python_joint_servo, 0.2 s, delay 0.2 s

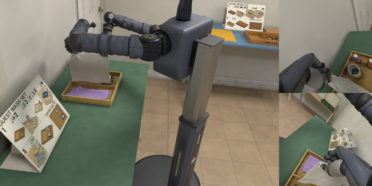R joints 66 6 -55 71 89 -92 -60, 512 62 279, 0 0 -100, -47 88 0, 2, tips 15 49 123, 21 65 125, 4 67 125, -12 63 122, -28 63 110. L joints 88 35 -93 82 -122 63 -120, 681 177 275, 0 -1 -100, -100 -7 0, 0, tips 16 -31 124, 24 -44 123, 4 -44 124, -12 -47 122, -28 -49 109. Torso joints 830. Base. Camera -573 1113 975, 51 -67 -54, -77 -64 6
right.servo_j([1.147, 0.111, -0.967, 1.241, 1.552, -1.602, -1.055])
right.gripper.move(0.002)
right.move_thumb(0.015, 0.049, 0.123)
right.move_index(0.021, 0.065, 0.125)
right.move_middle(0.004, 0.067, 0.125)
right.move_ring(-0.012, 0.063, 0.122)
right.move_little(-0.028, 0.063, 0.110)
left.servo_j([1.531, 0.614, -1.631, 1.435, -2.137, 1.105, -2.093])
left.gripper.move(0.000)
left.move_thumb(0.016, -0.031, 0.124)
left.move_index(0.024, -0.044, 0.123)
left.move_middle(0.004, -0.044, 0.124)
left.move_ring(-0.012, -0.047, 0.122)
left.move_little(-0.028, -0.049, 0.109)
torso.move(0.830)
base.move(0.000, 0.000, 0.000)

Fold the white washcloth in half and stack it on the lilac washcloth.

right.servo_j([1.064, 0.055, -1.027, 1.274, 1.471, -1.509, -1.011])
right.gripper.move(0.000)
right.move_thumb(0.018, 0.065, 0.115)
right.move_index(0.021, 0.053, 0.122)
right.move_middle(0.004, 0.063, 0.123)
right.move_ring(-0.012, 0.062, 0.122)
left.servo_j([1.462, 0.751, -1.662, 1.556, -2.217, 1.032, -2.053])
left.move_thumb(0.018, -0.055, 0.115)
left.move_index(0.019, -0.036, 0.119)
left.move_middle(0.005, -0.041, 0.122)
left.move_ring(-0.012, -0.048, 0.122)
